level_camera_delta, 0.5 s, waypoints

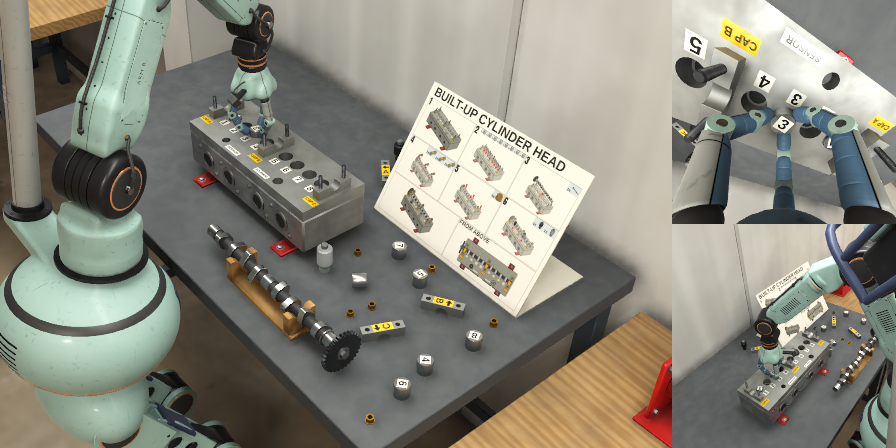R -162 1024 1614, 0 100 1, -62 0 79, 25, tips 0 -22 146, 18 10 147, -17 10 147. Base. Camera 1988, 1 62 78, 100 -1 0

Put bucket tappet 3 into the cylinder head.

R500500500500500501509t500497500i504503500m495503500 B500500500
